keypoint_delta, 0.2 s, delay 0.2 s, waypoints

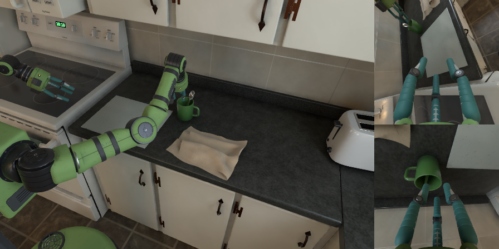R -25 633 916, 4 91 41, -97 14 -22, 35. L -485 592 863, 82 57 4, -24 41 -88, 47. Camera 774, 1 66 75, 100 -2 0

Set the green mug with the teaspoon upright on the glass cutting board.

R482516530495501499521515453 L500499500499501500501500499
